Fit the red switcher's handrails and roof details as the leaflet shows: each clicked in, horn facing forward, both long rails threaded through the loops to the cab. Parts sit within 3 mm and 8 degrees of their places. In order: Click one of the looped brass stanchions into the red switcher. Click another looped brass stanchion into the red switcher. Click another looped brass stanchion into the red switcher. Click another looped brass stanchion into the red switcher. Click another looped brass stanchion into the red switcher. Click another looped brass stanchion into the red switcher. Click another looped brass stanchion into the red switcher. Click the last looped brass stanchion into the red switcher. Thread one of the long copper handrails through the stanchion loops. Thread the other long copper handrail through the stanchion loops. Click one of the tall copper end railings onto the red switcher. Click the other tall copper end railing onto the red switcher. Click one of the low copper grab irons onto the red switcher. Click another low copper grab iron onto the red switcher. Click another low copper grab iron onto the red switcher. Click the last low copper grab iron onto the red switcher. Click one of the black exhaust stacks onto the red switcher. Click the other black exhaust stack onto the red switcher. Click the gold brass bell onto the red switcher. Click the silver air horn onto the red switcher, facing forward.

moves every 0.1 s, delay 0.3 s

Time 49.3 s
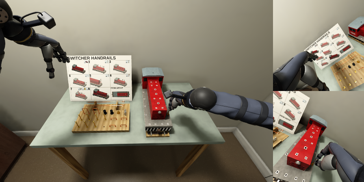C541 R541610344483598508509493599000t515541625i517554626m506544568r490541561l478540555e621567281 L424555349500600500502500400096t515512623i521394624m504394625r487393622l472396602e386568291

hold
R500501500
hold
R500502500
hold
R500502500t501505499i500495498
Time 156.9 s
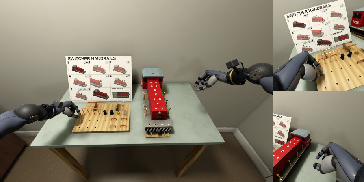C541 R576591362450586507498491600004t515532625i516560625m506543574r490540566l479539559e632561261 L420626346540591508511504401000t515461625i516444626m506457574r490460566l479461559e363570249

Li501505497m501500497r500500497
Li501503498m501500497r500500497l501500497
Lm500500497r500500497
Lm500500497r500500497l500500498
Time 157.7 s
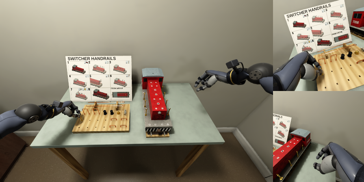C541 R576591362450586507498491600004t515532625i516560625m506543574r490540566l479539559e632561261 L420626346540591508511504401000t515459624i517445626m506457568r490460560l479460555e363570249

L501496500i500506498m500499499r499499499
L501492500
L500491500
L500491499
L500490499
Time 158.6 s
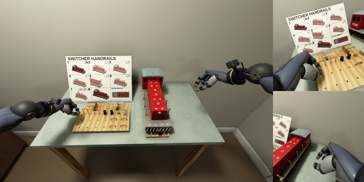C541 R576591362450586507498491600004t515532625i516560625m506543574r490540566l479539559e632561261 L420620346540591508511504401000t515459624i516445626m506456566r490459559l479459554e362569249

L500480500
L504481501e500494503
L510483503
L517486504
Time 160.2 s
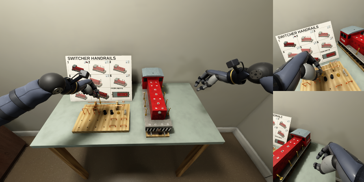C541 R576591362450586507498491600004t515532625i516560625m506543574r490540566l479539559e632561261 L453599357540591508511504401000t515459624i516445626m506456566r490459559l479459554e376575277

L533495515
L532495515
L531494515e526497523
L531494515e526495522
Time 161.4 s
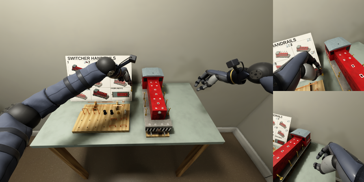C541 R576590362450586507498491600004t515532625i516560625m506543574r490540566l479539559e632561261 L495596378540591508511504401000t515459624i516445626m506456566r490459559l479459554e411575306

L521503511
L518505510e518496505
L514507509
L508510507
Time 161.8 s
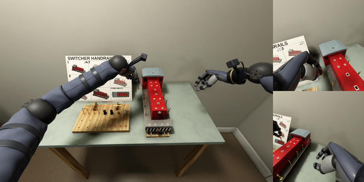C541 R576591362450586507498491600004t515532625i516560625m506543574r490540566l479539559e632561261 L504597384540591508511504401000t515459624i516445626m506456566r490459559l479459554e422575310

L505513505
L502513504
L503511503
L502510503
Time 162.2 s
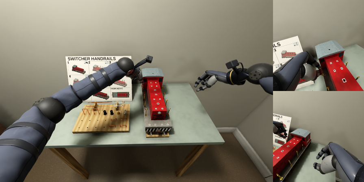C541 R576591362450586507498491600004t515532625i516560625m506543574r490540566l479539559e632562261 L508602386540591508511504401000t515459624i516445626m506456566r490459559l479459554e427576311

L502508503
L501506502
L501504500
L500503499
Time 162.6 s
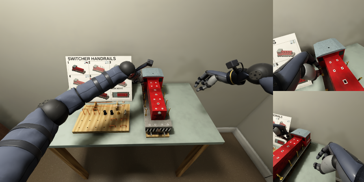C541 R576591362450586507498491600004t515532625i516560625m506543574r490540566l479539559e632561261 L509606388540591508511504401000t515459624i516445626m506456566r490459559l479459554e428578310

hold
hold
L500500500
hold
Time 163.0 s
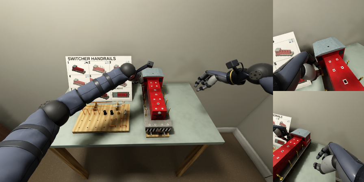C541 R576591362450586507498491600004t515532625i516560625m506543574r490540566l479539559e632562261 L509608388540591508511504401000t515459624i516445626m506456566r490459559l479459554e429578310

Lt500495499i501506498
L500500500
L500501502
L501502504
L501503503
L500503501
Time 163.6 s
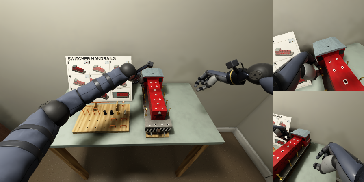C541 R576591362450586507498491600004t515532625i516560625m506543574r490540566l479539559e632562261 L509608388540591508511504401000t515459625i516446625m506456566r490459559l479459554e429578310

L499503499
L499502499
L500503500
L500504501t501496498i501505498
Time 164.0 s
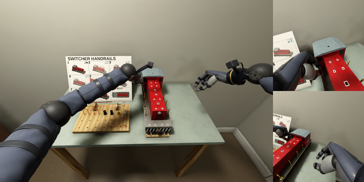C541 R576591362450586507498491600004t515532625i516560625m506543574r490540566l479539559e632561261 L509609389540591508511504401000t515459625i516445625m506456566r490459559l479459554e430579310

Li501504499m500500501
L500503500i501505499
hold
Lt500495499i501506498
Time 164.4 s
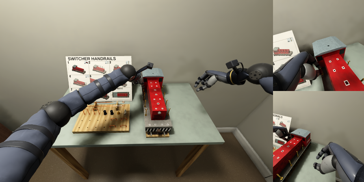C541 R576591362450586507498491600004t515532625i516560625m506543574r490540566l479539559e632562261 L509610389540591508511504401000t515460624i517446625m506456566r490459559l479459554e430579310

hold
L500501500i500502499
Lt500496499i500503499
L500498500m500500499
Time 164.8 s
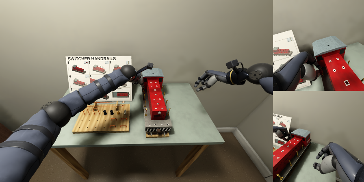C541 R576591362450586507498491600004t515532625i516560625m506543574r490540566l479539559e632562261 L509610389540591508511504401000t515458624i517449625m506456567r490459559l479459554e430580310

L499496500
L499496499
hold
L500499499
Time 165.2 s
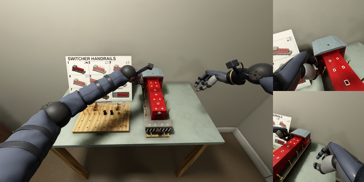C541 R576591362450586507498491600004t515532625i516560625m506543574r490540566l479539559e632562261 L509610389540591508511504401000t515457624i517448625m506456566r490459559l479459554e430579310

hold
hold
hold
L500500499504499503500t500498499i500503499m500500501
L501500498507499506500t500503500i500498500m500501503r500500502l500500502
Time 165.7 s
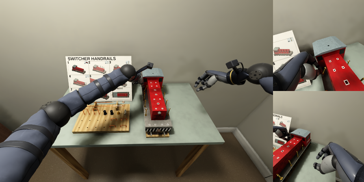C541 R576591362450586507498491600004t515532625i516560625m506543574r490540566l479539559e632561261 L509609389540591508511504401000t515457624i517448625m506456566r490459559l479459554e429579310

L503500498508499507500t500508500i499493500m500501505r500500504l500501504
L505500499508498507500t500509501i499492501m500499504r500501503l500500503
L506500499508498507500m500499504r500500502l500500502
L506501500508498507500m500500502r500500502l500500502
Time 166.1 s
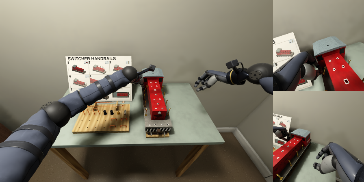C541 R576591362450586507498491600004t515532625i516560625m506543574r490540566l479539559e632562261 L510609389532593518512515402000t515462624i516444625m506457570r490459562l478460557e430579310

L505501500i500499500m500500502
L504500500t500501500m500500501r500500502
Lm500500501l501501501
L501500500r500501501
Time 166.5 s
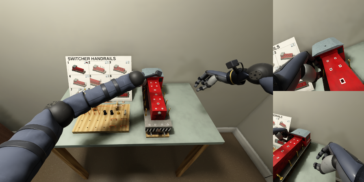C541 R576591362450586507498491600004t515532625i516560625m506543574r490540566l479539559e632561261 L512610389525593526512524404003t515466625i516440626m506456573r490459564l478460559e433580310

hold
hold
hold
L502499500e501496502
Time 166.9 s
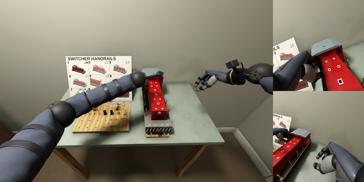C541 R576591362450586507498491600004t515532625i516560625m506543574r490540566l479539559e632562261 L512610389525593526512524404004t515467625i516440626m506456574r490460566l479461560e434580310

L504499500
L504499501
L503499500
L502499500
hold
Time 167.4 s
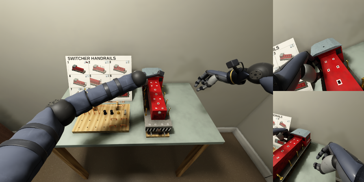C541 R576591362450586507498491600004t515532625i516560625m506543574r490540566l479539559e632561261 L513609389525593526512524404004t515467625i516440626m506456574r490460566l479461560e435578311

hold
Lt500495500i500505500
Lt500494500i500506500
Li501507500
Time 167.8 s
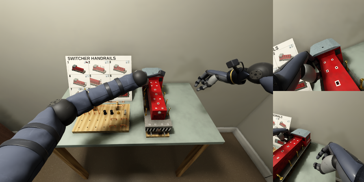C541 R576591362450586507498491600004t515532625i516560625m506543574r490540566l479539559e632561261 L514609389525593526512524404004t515467625i516440626m506456574r490460566l479461560e435578311

Lt500494500i501506500
Li501505499
Lt501496498i501506498l500500499
Lt501494497i501505498m500500497r500500497l500500498
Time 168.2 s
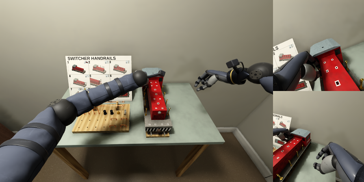C541 R576591362450586507498491600004t515532625i516560625m506543574r490540566l479539559e632561261 L514609389525593526512524404000t515462625i516446626m507456574r490460566l479461560e435578311

Ll500500497
Li500502499m500500497r500500497
Lm500500497r500500497l501500497
Lm500500497l501499498
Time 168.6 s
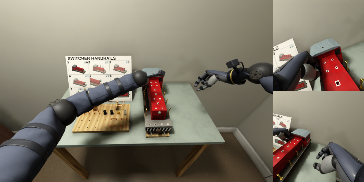C541 R576591362450586507498491600004t515532625i516560625m506543574r490540566l479539559e632561261 L514609389525593526512524404000t515463625i517449625m507456572r490460564l479461558e435578311

Lm500500497r500499498
L500499500l500499499
L499498500r500499499l500499499
L498497500500500499500
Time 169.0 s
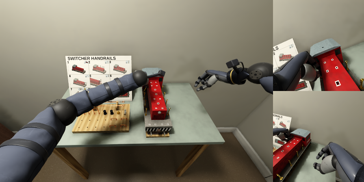C541 R576591362450586507498491600004t515532625i516560625m506543574r490540566l479539559e632561261 L514609389525593526512524404000t515463625i517449625m507456568r490460561l479460555e435578311

L497498500500500497500t501494498i500500499
L496499500500500494500
L494499500500500493500
L493499500499500492500t502493498m500500501
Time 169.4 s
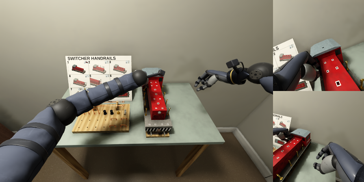C541 R576591362450586507498491600004t515532625i516560625m506543574r490540566l479539559e632561261 L513608389526593526513524404000t514463625i517450625m507456567r490459560l479459554e434578311

L494499500499500491500
L494499500499500490500
L494500500499500491500
L494499501499500491500
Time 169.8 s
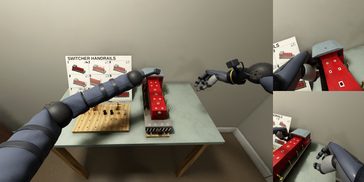C541 R576591362450586507498491600004t515532625i516560625m506543574r490540566l479539559e632561261 L511607389537589525516521403000t515463624i517450625m507456568r490459560l479459554e429581309

L495499500499500492500
L495500500500500494500
L497499500500500495500
hold
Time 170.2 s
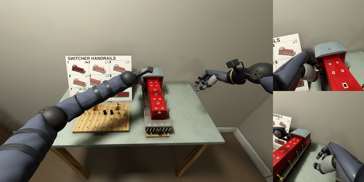C541 R576591362450586507498491600004t515532625i516560625m506543574r490540566l479539559e632561261 L510607389548584524518518403000t515463624i517450625m507456568r490459560l479459554e425584307

hold
hold
R495501501500500498500 L500500500499500500500
R489503503500500496500 L500500500497500500500
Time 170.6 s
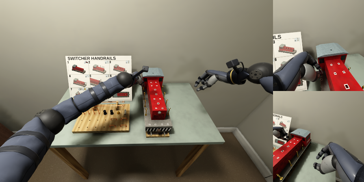C541 R576591362450586507498491600004t515532625i516560625m506543574r490540566l479539559e632561261 L509607389552582524519516403000t515463624i517450625m507456568r490459560l479459554e423585307

R482504506499500493500 L499499501496500500500
R478505507499500491500 L499499501495500500500e501492503
R474505508500501490500 L500500501494500500500
R472506508500501489500 L500500501494500500500
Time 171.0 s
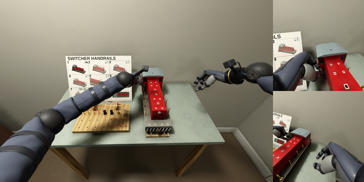C541 R573592363454588507498492600004t515532625i516560625m506543574r490540566l479539559e631562265 L509607389552582522519514403000t515463624i517450625m507456568r490459560l479459554e424585307

R471507508500501489500 L500500501494500500500
R470508509500501488500 L499499502493500500500
R470508509499501488500e479498531 L500499501494500500500
R471507509499501489500 L500500501495500500500
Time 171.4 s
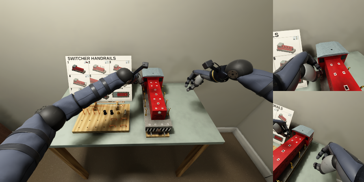C541 R563595366468594506498493600004t515532625i516560625m506543574r490540566l479539559e625563276 L509607389553584515519505402000t515463624i517450625m507456568r490459560l479459554e425582308

R473506508500501490500 L500500500495500500500
R476506507500500491500 L500500500
R482505505500500492500 L500500500498500500500
R486503504500501494500
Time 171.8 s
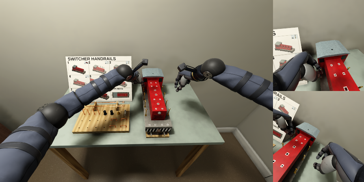C541 R551599370484599505498494600004t515532625i516560625m506543574r490540566l479539559e616564289 L509608390553585507519496402000t515463624i517450625m507456568r490459560l479459554e428580309

R492501502
R498500500500500499500
hold
hold
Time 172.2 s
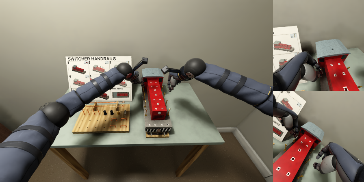C541 R544601373494600505498495600004t515532625i516560625m506543574r490540566l479539559e610563295 L509608390553585505519494402000t515463624i517450625m507456568r490459560l479459554e428580309

hold
R499500500
hold
hold
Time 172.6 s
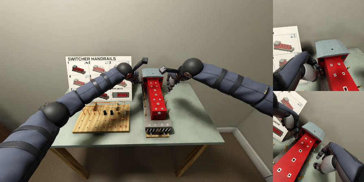C541 R544601372495600505498495600004t515532625i516560625m506543574r490540566l479539559e610563295 L509608390553585505519494402000t515463624i517450625m507456568r490459560l479459554e428580310

hold
R500501500
hold
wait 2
L499500501500502500500
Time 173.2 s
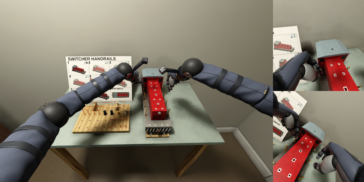C541 R544601373495600505498495600004t515532625i516560625m506543574r490540566l479539559e610563295 L509608390553585505519494402000t515463624i517450625m507456568r490459560l479459554e428580310

L499500501500503499500
L499501501500504499500
L500502501500504499500
L500501501501505499500
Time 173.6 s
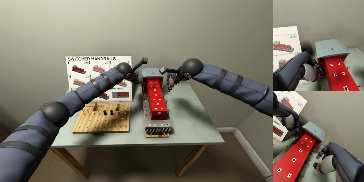C541 R544601373495600505498495600004t515532625i516560625m506543574r490540566l479539559e610564295 L509608390553585504517494402000t515463624i517450625m507456568r490459560l479459554e428580310

L500501500500505499500
L499501501500504499500
L499501501500503499500
hold
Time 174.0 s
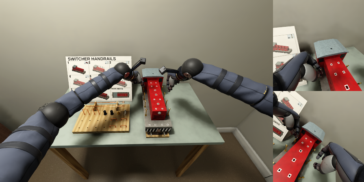C541 R544601373495600505498495600004t515532625i516560625m506543574r490540566l479539559e610564295 L509609390555584499509494401000t515463624i517450625m507456568r490459560l479459554e428580309

L500500500500501500500
hold
hold
L501500499
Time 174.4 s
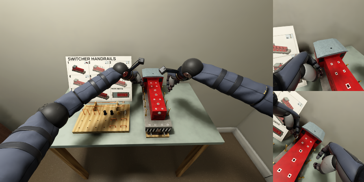C541 R544601373495600505498495600004t515532625i516560625m506543574r490540566l479539559e610563295 L509609390555583498507494400000t515463624i517450625m507456568r490459560l479459554e427580309

hold
L501501499
hold
L500501499
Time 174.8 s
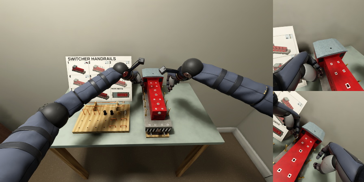C541 R544601373495600505498495600004t515532625i516560625m506543574r490540566l479539559e610563295 L509609390555583498506494400000t515463624i517450625m507456568r490459560l479459554e428580309

L500501500
L500502500
hold
hold
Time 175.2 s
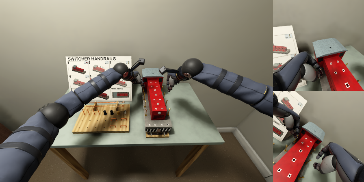C541 R544601373495600505498495600004t515532625i516560625m506543574r490540566l479539559e610564295 L509609390555583498506494400000t515463624i517450625m507456568r490459560l479459554e428581309

L499501500
hold
L500501500
hold
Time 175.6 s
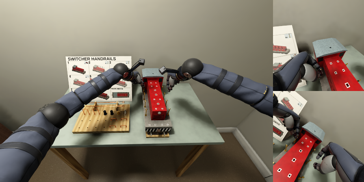C541 R544601373495600505498495600004t515532625i516560625m506543574r490540566l479539559e610564295 L509610390555583498506494400000t515463624i517450625m507456568r490459560l479459554e428581309

hold
L500501500
L500502500
Lt500492498i500502499m500500499
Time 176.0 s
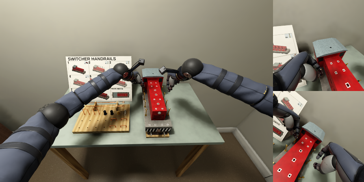C541 R544601373495600505498495600004t515532625i516560625m506543574r490540566l479539559e610564295 L509610390555583498506494400000t516463624i517449625m507456568r490459560l479459554e428581309

L500503500
Lr500499499
L500503500m500500499
L500503500
hold
Lt500495500i500501500m500500501r500500501l500501501
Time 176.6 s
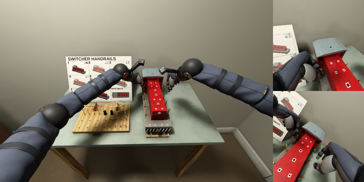C541 R544601373495600505498495600004t515532625i516560625m506543574r490540566l479539559e610564295 L509610390555583498506494400000t515462625i517450625m507456567r490458559l479459554e428581309

L500499500t500495499m500500502r500501502
Lt500496499i500499500m500501503r500501503l500501502
Lt500496499i500501500m500501504r500501503l500501503
Lm500500503
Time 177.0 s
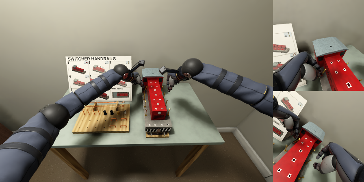C541 R544601373495600505498495600004t515532625i516560625m506543574r490540566l479539559e610563295 L509611390555583498506494400000t515459625i517451625m507456567r490458560l479460555e428582309

Lt501497500m500500503r500500502
Lt501493498i501506498m500499500r499500500l501499500
Li501506498m500500498r500500498l501499498
Lt501494498i501505498m500500497
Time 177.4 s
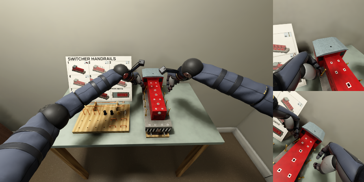C541 R544601373495600505498495600004t515532625i516560625m506543574r490540566l479539559e610563295 L509611390555583498506494400000t515458625i517449625m507457572r490459564l479461558e428582309

Lr500499498
Li501506498m500500498l500500499
Lt501494498r500499499
L500500499502500501500t501496499i501504499
L500499498504499504500t501503500i500498500m500500503r500500502l500500502
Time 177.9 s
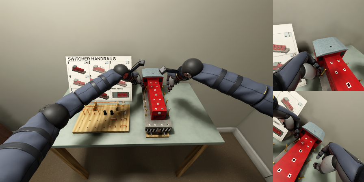C541 R544601373495600505498495600004t515532625i516560625m506543574r490540566l479539559e610563295 L509611390555583498506494400000t515457624i517449625m507456569r490459561l479460556e428582309

L500499498506499505500t501509500i499492500m500500506r500502504l500501503
L501499498507500505500t500509500i498488501
L501500497506500505500i499492500r500501503l500501502
L500500498506499506500l500500502
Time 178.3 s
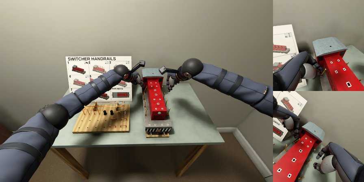C541 R544601373495600505498495600004t515532625i516560625m506543574r490540566l479539559e610564295 L509611390551586503507499400000t515460624i517448626m507457571r490459563l479460557e427582309

L501500499505499505500
L503500499503500503500
L504500499502499503500
L505499499502499503500e504495503
